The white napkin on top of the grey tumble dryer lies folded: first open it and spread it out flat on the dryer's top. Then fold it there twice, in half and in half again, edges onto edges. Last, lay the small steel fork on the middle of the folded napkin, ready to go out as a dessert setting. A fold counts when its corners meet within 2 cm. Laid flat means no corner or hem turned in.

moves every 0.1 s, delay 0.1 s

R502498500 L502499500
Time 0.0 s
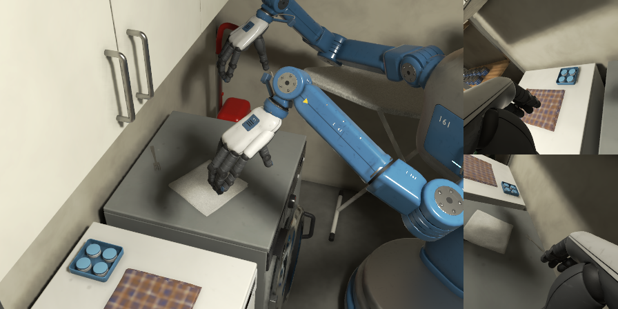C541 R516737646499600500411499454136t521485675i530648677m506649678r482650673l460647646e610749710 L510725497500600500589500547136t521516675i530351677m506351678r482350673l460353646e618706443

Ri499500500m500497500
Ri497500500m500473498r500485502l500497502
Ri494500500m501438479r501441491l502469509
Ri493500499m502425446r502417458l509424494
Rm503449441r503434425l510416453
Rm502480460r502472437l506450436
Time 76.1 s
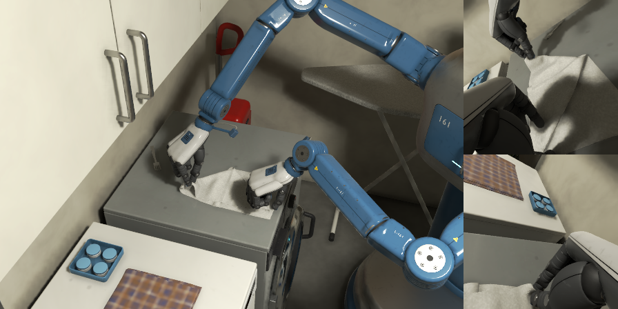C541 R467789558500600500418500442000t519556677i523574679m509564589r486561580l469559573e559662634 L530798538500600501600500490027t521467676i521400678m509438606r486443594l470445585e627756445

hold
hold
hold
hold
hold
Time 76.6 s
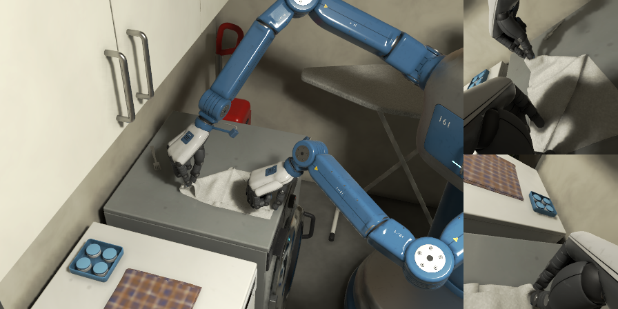C541 R467789558500600500418500442000t519556677i523574679m509564589r486561580l469559573e559662634 L530798538500600501600500490027t521467676i522400678m509438606r486443594l470445585e627756445

hold
Li499499500
hold
hold
hold
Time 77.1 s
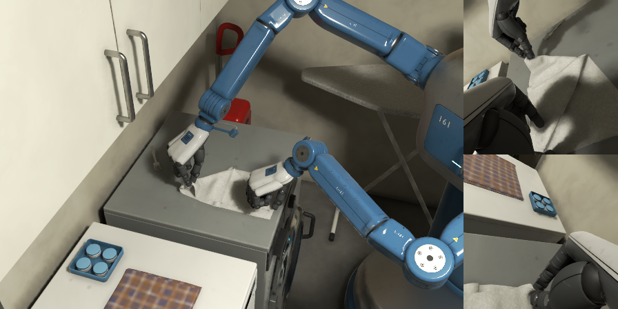C541 R467789558500600500418500442000t519556677i523574679m509564589r486561580l469559573e559662634 L530798538500600501600500490027t521467676i521400678m509438606r486443594l470445585e627756445

hold
hold
hold
hold
hold
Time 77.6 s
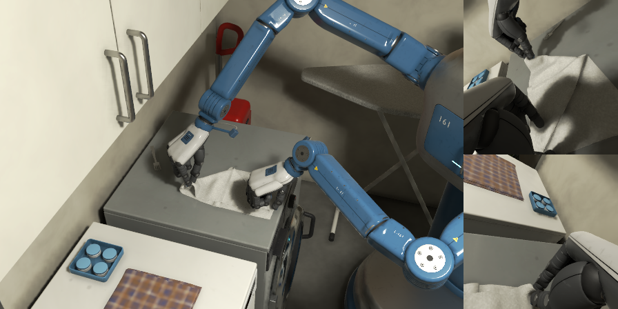C541 R467789558500600500418500442000t519556677i523574679m509564589r486561580l469559573e559662634 L530798538500600501600500490027t521467676i521400678m509438606r486443594l470445585e627756445

hold
hold
hold
hold
hold
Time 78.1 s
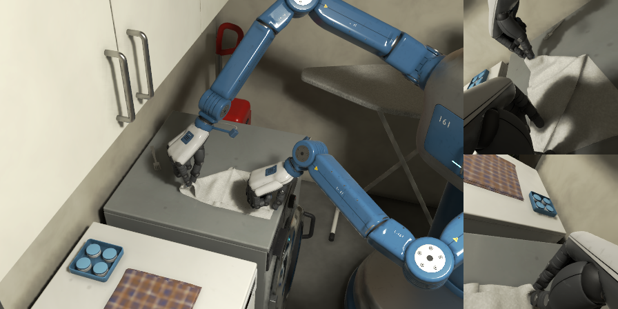C541 R467789558500600500418500442000t519556677i523574679m509564589r486561580l469559573e559662634 L530798538500600501600500490027t521467676i521400678m509438606r486443594l470445585e627756445

hold
Li500498500
hold
hold
Li500499500
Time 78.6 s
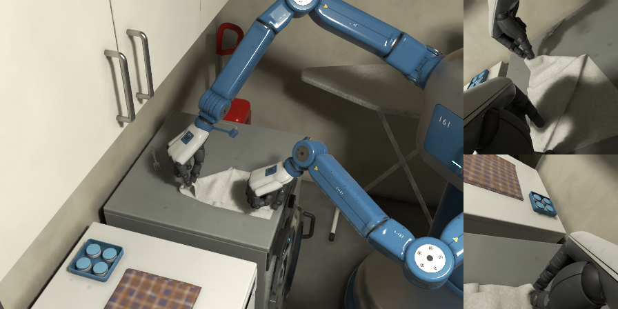C541 R467789558500600500418500442000t519556677i523574679m509564589r486561580l469559573e559662634 L530798538500600501600500490027t521467676i521400678m509438606r486443594l470445585e627756445

hold
hold
hold
hold
Li499500500
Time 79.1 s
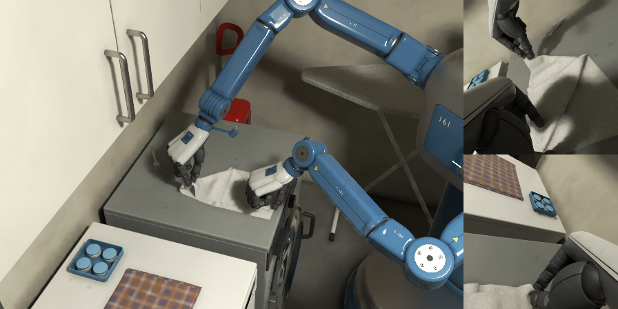C541 R467789558500600500418500442000t519556677i523574679m509564589r486561580l469559573e559662634 L530798538500600501600500490027t521467676i522399678m509438606r486443594l470445585e627756445

hold
hold
hold
hold
hold
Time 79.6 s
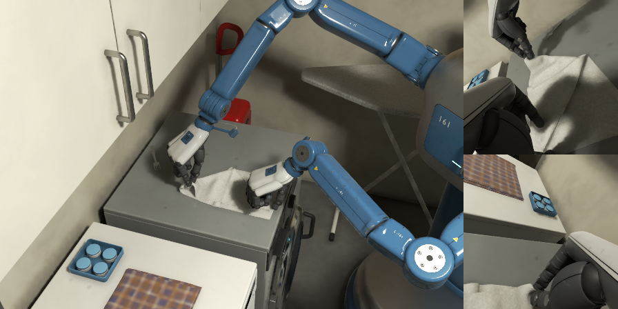C541 R467789558500600500418500442000t519556677i523574679m509564589r486561580l469559573e559662634 L530798538500600501600500490027t521467676i521400678m509438606r486443594l470445585e627756445

hold
Li500500501
hold
hold
hold
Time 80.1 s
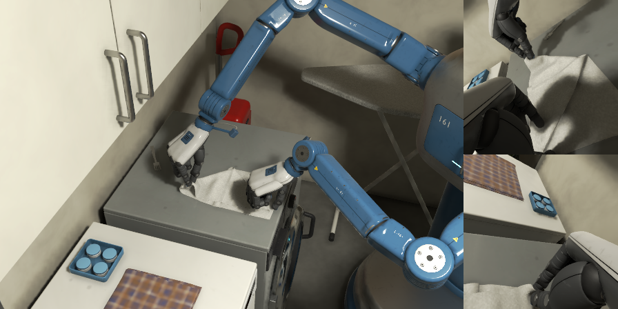C541 R467789558500600500418500442000t519556677i523574679m509564589r486561580l469559573e559662634 L530798538500600501600500490027t521467676i521400678m509438606r486443594l470445585e627756445

hold
Li500504499
Lt500496500i500507499
L501499500t500492501
Lt500490500i500505500
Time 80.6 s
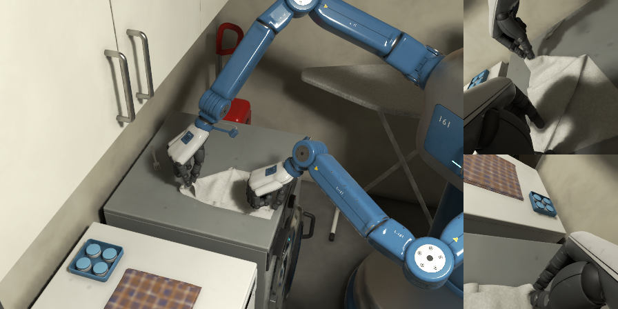C541 R467789558500600500418500442000t519556677i523574679m509564589r486561580l469559573e559662634 L530798538500600501600500490025t521466676i521403678m509438606r486443594l470445585e627756445

Lt500496500i500504500
Lt500496500i500504500
Lt500496499i500504499m500500499r500500499
Lt502486496i502514496m500500496r500499496l501499497
Lt502478493i503522493m500501495r500500496l501499496
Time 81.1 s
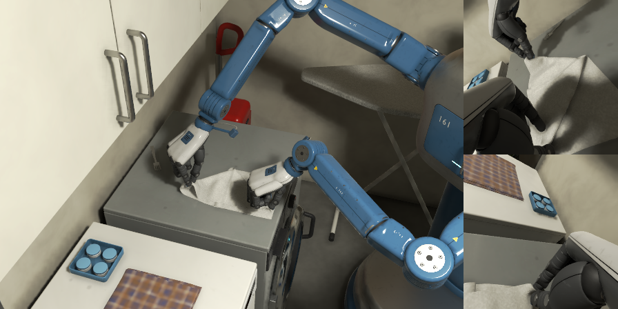C541 R467789558500600500418500442000t519556677i523574679m509564589r486561580l469559573e559662634 L530798538500600501600500490012t521456677i522409678m509438605r486443594l470445585e627756445

Lt501484495i502515495m500500495r500500496
Lt500494499i500504499m500500495r500500496l501499496
Lt500498500i500501500m500500496r500500496
Lt500500501i500499501m500500496r500499496l500499497
Lt500502501i500498501m500500496r500499496l500500497
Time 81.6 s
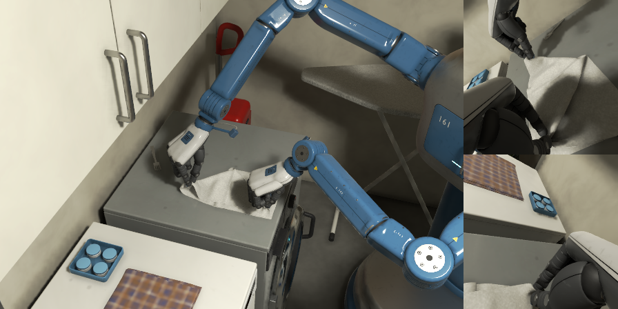C541 R467789558500600500418500442000t519556677i523574679m509564589r486561580l469559573e559662634 L530798538500600501600500490000t522443673i524422674m509438598r486443588l470443579e627756445

Lt499504502i499496502m500500496r500499496l500499497
Lt499504502i499496502m500499497r499499497l500499497
Lt499510502i498492502m500500507r499501507l500502505
Lt500509501i499492501r500501508
Li499494501
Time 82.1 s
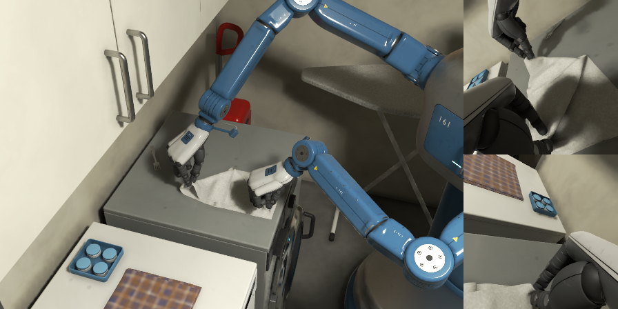C541 R467789558500600500418500442000t519556677i523574679m509564589r486561580l469559573e559662634 L530798538500600501600500490001t521450676i523417677m509438595r486442584l469442576e627756445

Lm499500503r500500503l501500502
Lm499500503r500500503l501500502
Lm500500503r500500503l500500503
Lm500500503
Lm500500503r500500501l500500502
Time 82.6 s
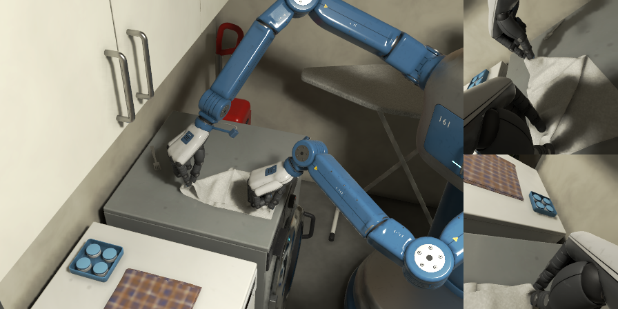C541 R467789558500600500418500442000t519556677i523574679m509564589r486561580l469559573e559662634 L530798538500600501600500490011t522456676i522411678m509438603r486443593l470444583e627756445

hold
hold
Li499499500
hold
hold
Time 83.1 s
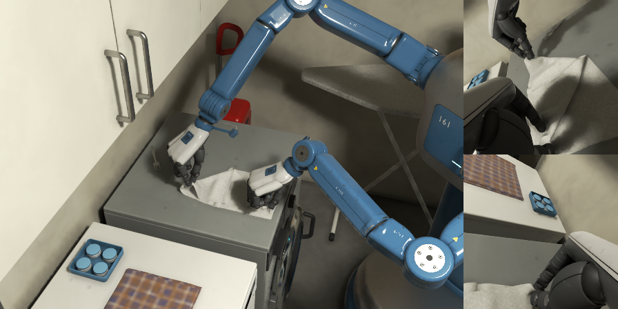C541 R467789558500600500418500442000t519556677i523574679m509564589r486561580l469559573e559662634 L530798538500600501600500490011t522456676i522411678m509438606r486443594l469444585e627756445

hold
hold
hold
hold
hold
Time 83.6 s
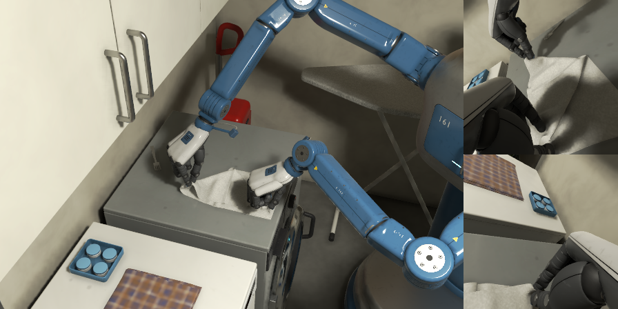C541 R467789558500600500418500442000t519556677i523574679m509564589r486561580l469559573e559662634 L530798538500600501600500490011t522456676i522411678m509438606r486443594l469444585e627756445

hold
hold
Li499500500
hold
hold
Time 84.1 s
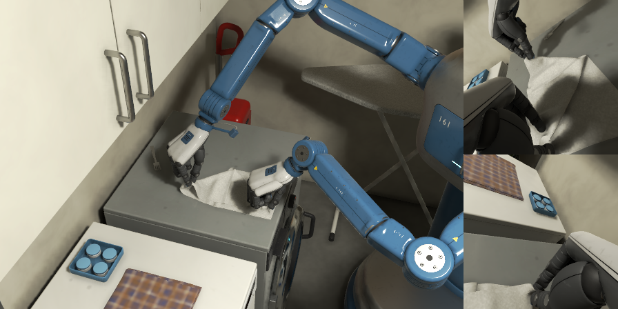C541 R467789558500600500418500442000t519556677i523574679m509564589r486561580l469559573e559662634 L530798538500600501600500490011t522456676i522411678m509438606r486443594l469444585e627756445

hold
hold
hold
hold
hold
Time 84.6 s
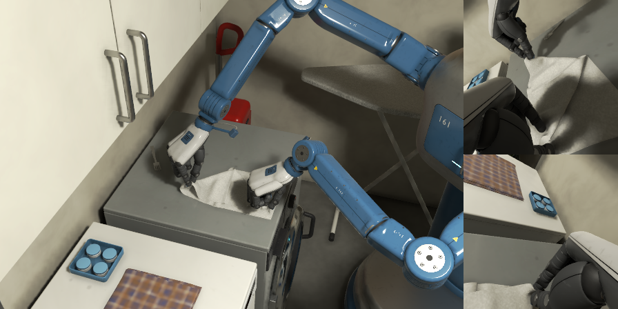C541 R467789558500600500418500442000t519556677i523574679m509564589r486561580l469559573e559662634 L530798538500600501600500490011t522456676i522411678m509438606r486443594l469444585e627756445

hold
hold
hold
hold
Li500500501
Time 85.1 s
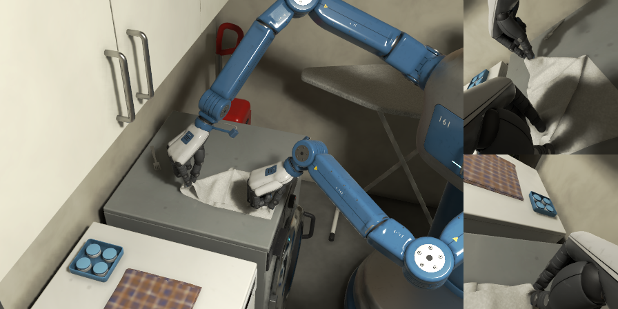C541 R467789558500600500418500442000t519556677i523574679m509564589r486561580l469559573e559662634 L530798538500600501600500490011t522456676i522411678m509438606r486443594l469444585e627756445

hold
hold
hold
hold
hold
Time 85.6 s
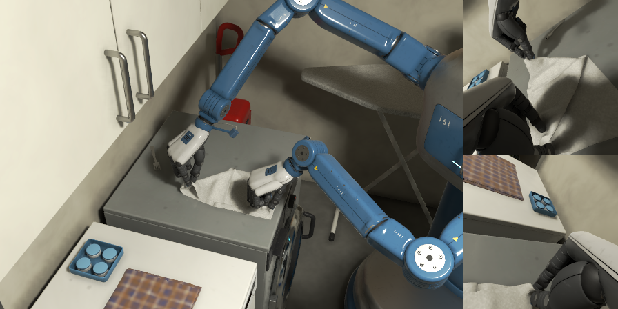C541 R467789558500600500418500442000t519556677i523574679m509564589r486561580l469559573e559662634 L530798538500600501600500490010t522456676i522411679m509438606r486443594l469444585e627756445

Li499499499
hold
hold
Lt500498500i500503500
Lt500496500
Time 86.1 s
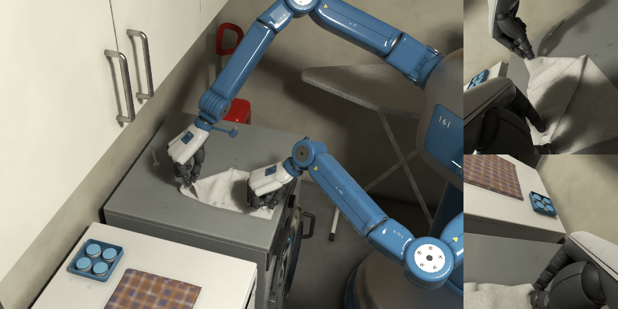C541 R467789558500600500418500442000t519556677i523574679m509564589r486561580l469559573e559662634 L530798538500600501600500490010t522456676i522411678m509438606r486443594l469444585e627756445

Li501504500
Lt500496500i501505500
Lt499496500
Li500505500
Lt500496500i500505500
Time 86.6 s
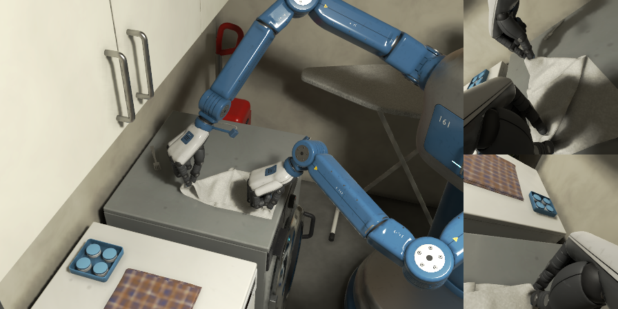C541 R467789558500600500418500442000t519556677i523574679m509564589r486561580l469559573e559662634 L530798538500600501600500490002t522451676i523417678m509438606r486443594l469444585e627756445

Lt500496500i500505500
Lt500496500i501505500
Lt500496500i501506500
Lt500496500i501506499
Lt500496500i501507498
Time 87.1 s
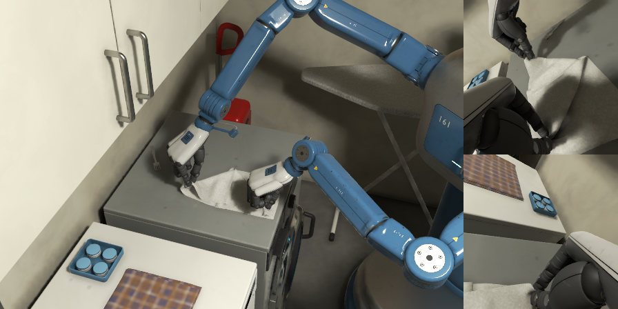C541 R467789558500600500418500442000t519556677i523574679m509564589r486561580l469559573e559662634 L530798538500600501600500490000t521445677i523424679m509438606r486443594l469444585e627756445

Lt500494500i500504499
Lt501488497i502511497m500500498r500500499l501500499
Lt502477492i504521492m500501495r500500496l501500496
Lt503469487i506532486
Lm500500495r500500496l501499496
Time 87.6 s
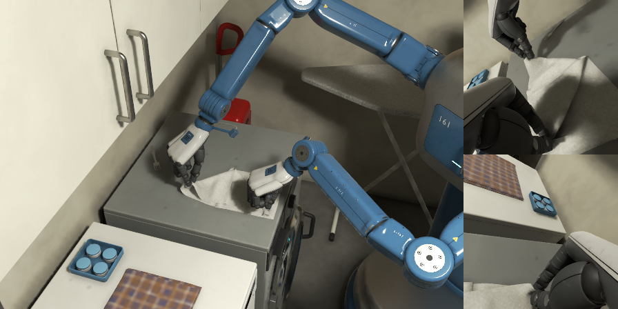C541 R467789558500600500418500442000t519556677i523574679m509564589r486561580l469559573e559662634 L530798538500600501600500490000t522445678i525426679m509438603r486443592l470444583e627756445

Lm500500495r500500496l501499496
Lm500500496r500500496
Lm500500496r500499496l500499497
Lm500500496r500499496l500499497
Lm500500496r499499496l500499497
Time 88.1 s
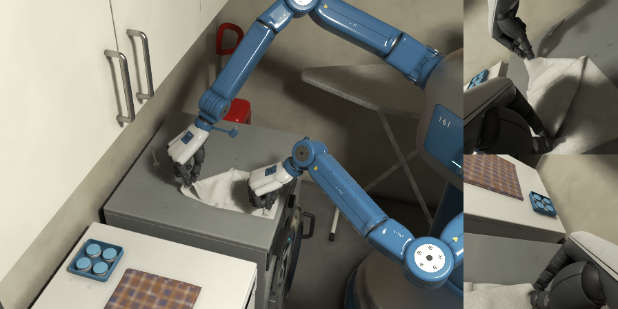C541 R467789558500600500418500442000t519556677i523574679m509564589r486561580l469559573e559662634 L530798538500600501600500490000t521446678i524427678m509439596r486443585l470443577e627756445

Lm500499496r499499497l500499497
Lr499498497
Lm500498498l500499498
Lm500498498r500498499
L501496499r500498499
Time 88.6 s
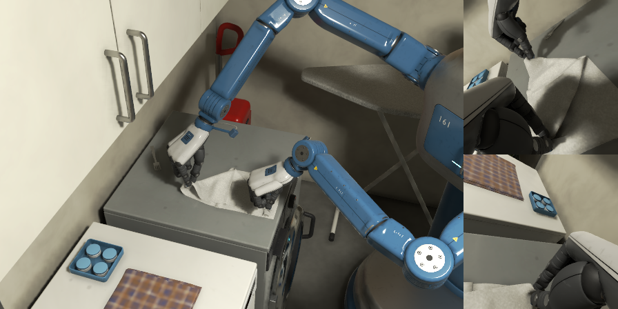C541 R467789558500600500418500442000t519556677i523574679m509564589r486561580l469559573e559662634 L530798538500600501600500490000t521446678i524427678m509437590r486441580l469441573e627756445

L501494500
L501492500
L501491500
L501490500
L500490500499500501500
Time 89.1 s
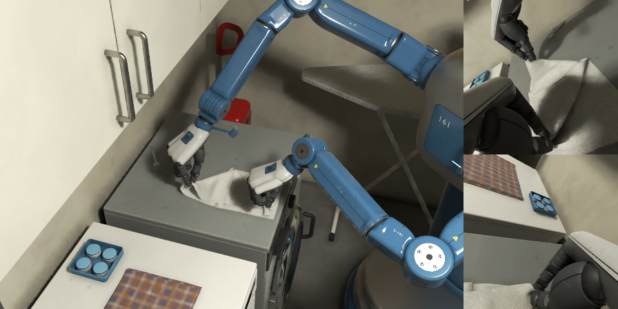C541 R467789558500600500418500442000t519556677i523574679m509564589r486561580l469559573e559662634 L530796538500600501600500490000t521446678i524427678m509436589r486439579l469441572e626755445

L500490500
L501491501
L501494500
hold
hold
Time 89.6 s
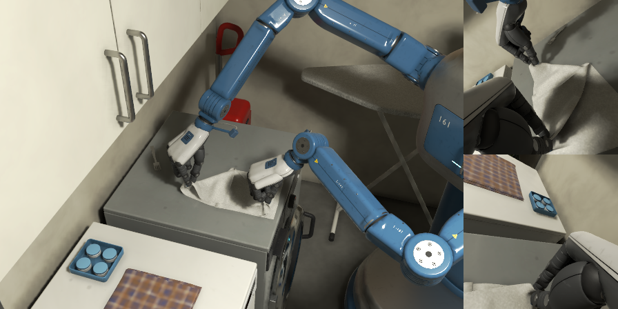C541 R467789558500600500418500442000t519556677i523574679m509564589r486561580l469559573e559662634 L530792538499600500600501490000t521446678i524427678m509436589r486439579l469441572e625753445

hold
hold
hold
hold
hold
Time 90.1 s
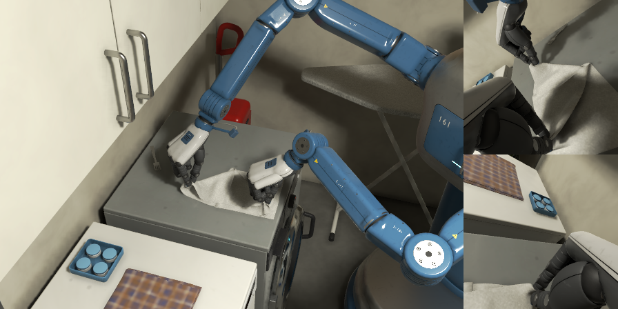C541 R467789558500600500418500442000t519556677i523574679m509564589r486561580l469559573e559662634 L530792538499600500600500490000t521446678i524427678m509436589r486439579l469441572e625753445

hold
R501493501499500501500 L501492501500501501500
R499487504497501501500e499509516 L501485502
R498481506496502501500e500512525 L501478503500501502500
R497478508495502502500e502511526 L501474503500501503500
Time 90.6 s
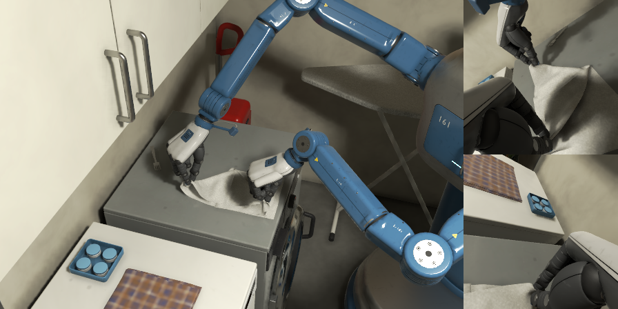C541 R467788559500600499418499442000t519556677i523574679m509564589r486561580l469559573e559662637 L529790539499600500599501490000t521446678i524427678m509436589r486439579l469441572e624752445

R496474508494502502500 L501470504500502504500
R497472511493502502500 L502467506500502505500
R498469515491503502500 L503464510499502506500e493484503
R500468519489503503500 L504462514499503507500e491481505
R502467522488503503500 L505462518499503507500
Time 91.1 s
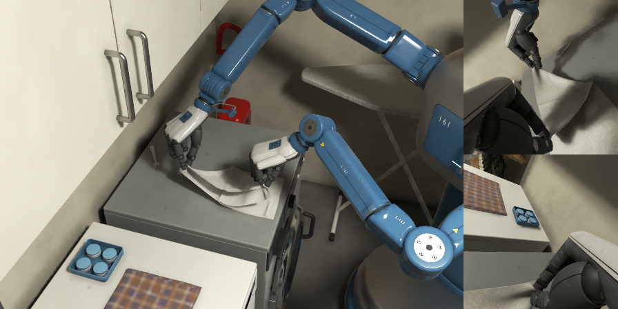C541 R464774564495599486416489447000t519556677i523574679m509564589r486561580l469559573e565662653 L529773542490600499599510487000t521446678i524427678m509436589r486439579l469441572e622745445

R504469524487503503500 L506465519499503507500
R504470524486503503500 L506466520498503508500
R505471525486502503500 L506468520498503508500
R506473523487502503500 L506471520499502508500
R506476521489502502500 L506474517499502507500e493487509
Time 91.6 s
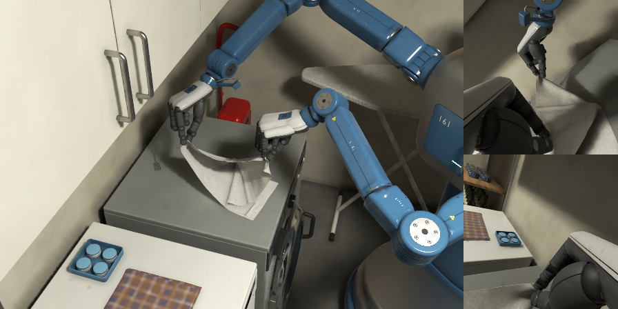C541 R464757576488592463415471456000t518556677i523574679m509564589r486561580l469559573e576671679 L531754552476597498595523481000t521446678i524427678m509436589r486439579l469441572e618737449

R506480516490502501500 L506477514498502506500
R505483513492501501500 L505481511499502504500
R504491507 L503489506500501502500
R503496501498500500500
hold
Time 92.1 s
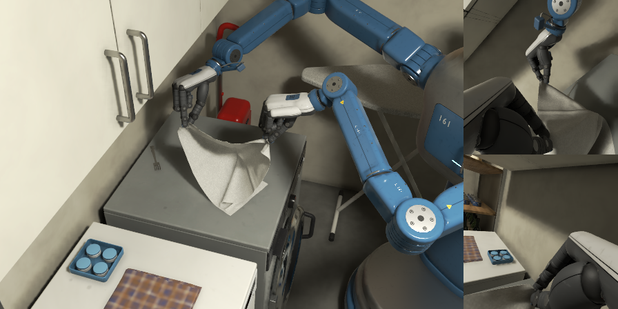C541 R465748584484585450415462464000t518556677i523574679m509564589r486561580l469559573e584683694 L532744559467594497592531477000t521446678i524427678m509436589r486439579l469441572e615731453

hold
L502499500
R503498500
hold
hold
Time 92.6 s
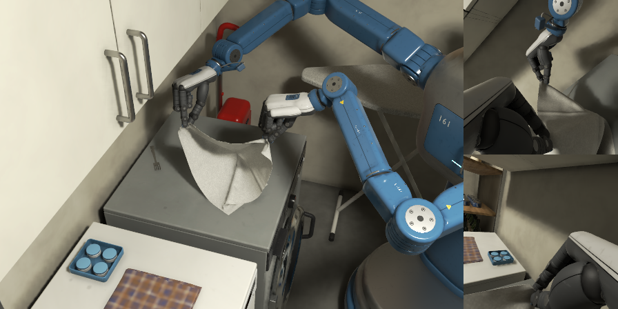C541 R465748584484585449415462464000t518556677i523574679m509564589r486561580l469559573e584684695 L532744560467594497592531477000t521446678i524427678m509436589r486439579l469441572e615731453

hold
hold
hold
hold
hold
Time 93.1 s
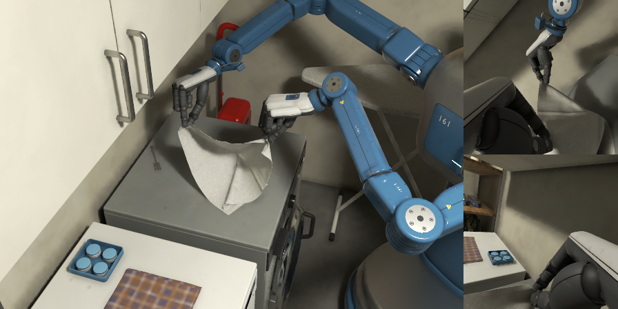C541 R465748584484585449415462464000t518556677i523574679m509564589r486561580l469559573e584684695 L532744560467594497592531477000t521446678i524427678m509436589r486439579l469441572e615731453

hold
hold
hold
hold
R504494504499500501500 L503494505501501501500
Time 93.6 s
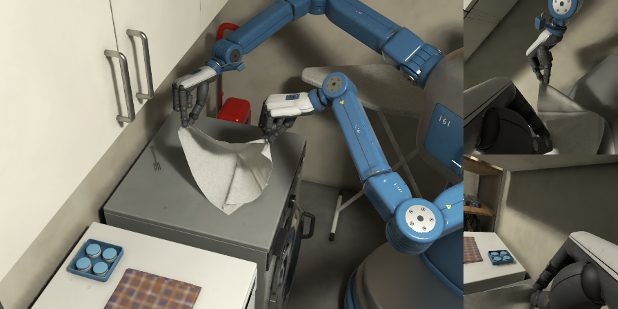C541 R465748584484585449415462464000t518556677i523574679m509564589r486561580l469559573e584684695 L532744560467594497592531477000t521446678i524427678m509436589r486439579l469441572e615731453

R506489510497500501500 L505489510501501502500
R507485515495500502500 L507485514501501503500
R508484517494500502500 L508483516502502503500e496492506
R508482518493500502500 L509481517502502503500e495478504
R509479520493500502500 L509479518503502504500e495472504
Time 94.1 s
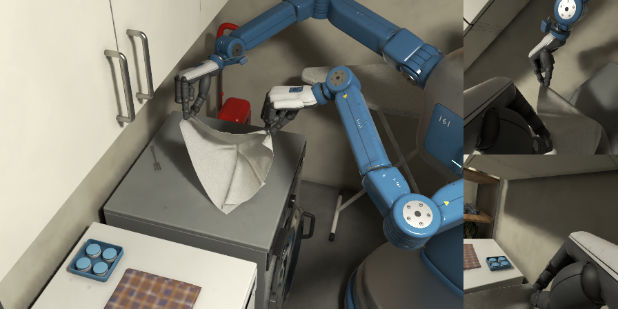C541 R467743590482581444415458467000t518556677i523574679m509564589r486561580l469559573e590693702 L534738565464593500591535476000t521446678i524427678m509436589r486439579l469441572e613729455

R510477523492500502500 L510476521503503505500e496467503
R511476525491500503500 L511474524504503505500e496458504
R512476528490500503500 L512473527504503505500e497452507
R512476530490499503500 L512473528504504504500e499452508
R512474530490499503500 L512473529504504505500e500453512
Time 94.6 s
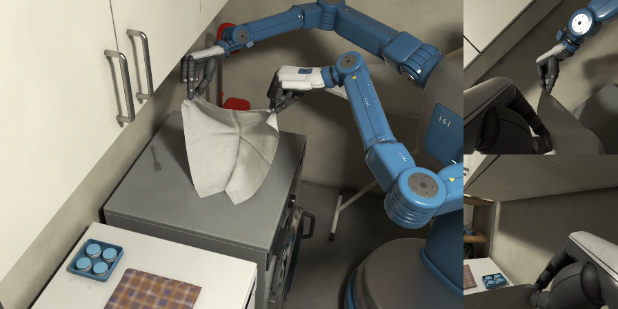C541 R470731602477570433418449475000t518556677i523574679m509564589r486561580l469559573e601711712 L538726578456590506586544474000t521446678i524427678m509436589r486439579l469441572e611708457

R512476529490499502500 L512474528504503505500e502452513
R512477530491499502500 L513475529504503505500e504451515
R512478531491499502500 L513476530504504504500e505454518
R512479531491499502500 L513478531504504504500e506457520
R512480531492500502500 L513479530505504505500e508457522
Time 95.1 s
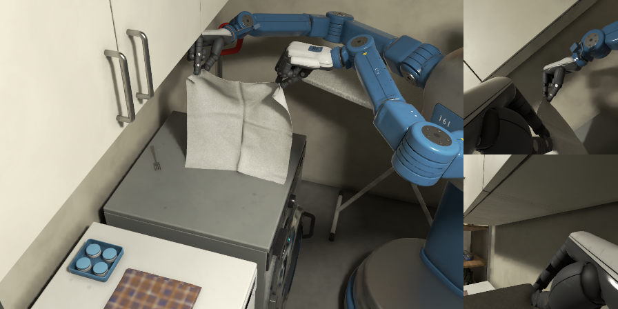C541 R475718619474557422421441484000t518556677i523574679m509564589r486561580l469559573e612728716 L544713595449585515580553472000t521446678i524427678m509436589r486439579l469441572e613681465

R511483529493500502500 L513481528504503505500e510458523
R511484526493499502500 L511482525504503504500e511462523
R509485523493499502500 L510484524504503503500e506477521
R508487521494499501500 L509486521503502503500
R507489518496499501500 L508488517502502503500
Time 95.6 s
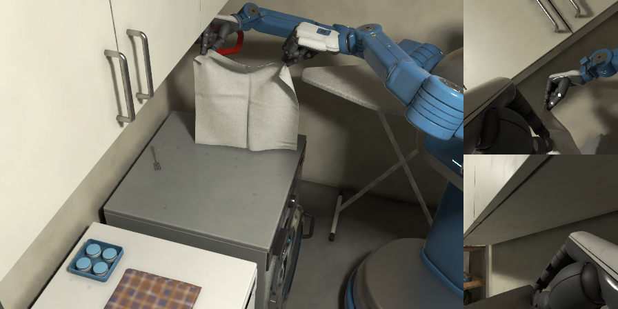C541 R480710633472546415423437491000t518556677i523574679m509564589r486561580l469559573e618741716 L549704610444580523575560472000t521446678i524427678m509436589r486439579l469441572e619659476

R506490515496500501500 L507489515502502503500e501492514
R506492512497500501500 L506491512502502502500e505486514
R506492510498500501500 L506493510502501502500e505487512
L505496505
R502498501499499500500 L503497501
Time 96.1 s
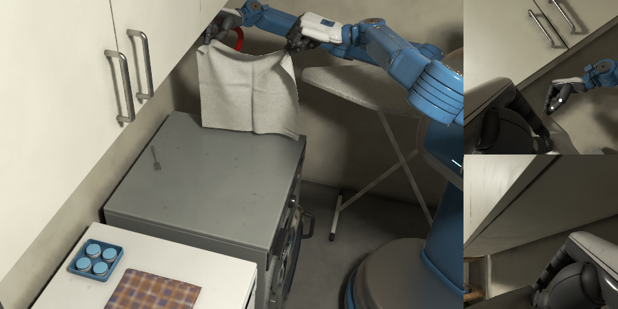C541 R483705642471539412424435496000t518556677i523574679m509564589r486561580l469559573e621746716 L552699619442576528571564472000t521446678i524427678m509436589r486439579l469441572e620654482

R501499499
hold
hold
hold
hold
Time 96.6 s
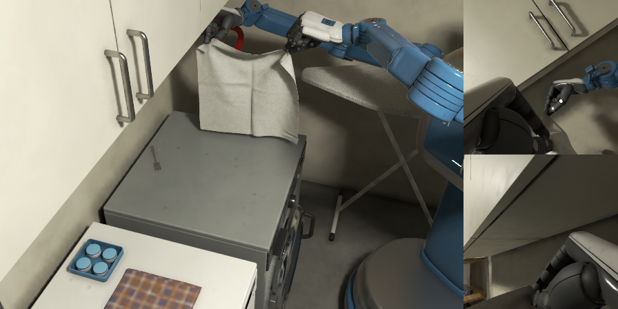C541 R483705643472538412424435496000t518556677i523574679m509564589r486561580l469559573e620747715 L552698620441576529571565472000t521446678i524427678m509436589r486439579l469441572e621653482

R503497499 L503498499
hold
hold
hold
hold
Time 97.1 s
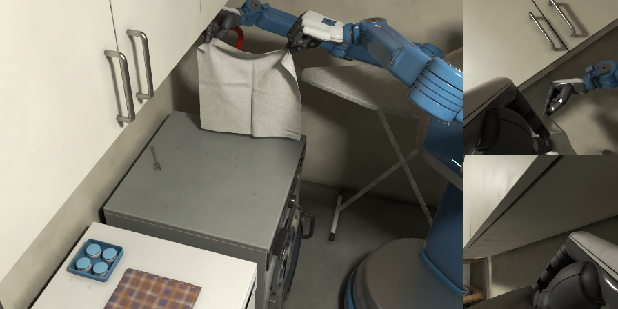C541 R483704643472538412425435496000t518556677i523574679m509564589r486561580l469559573e620747715 L552698620441576528571565472000t521446678i524427678m509436589r486439579l469441572e621653482

hold
hold
hold
hold
hold
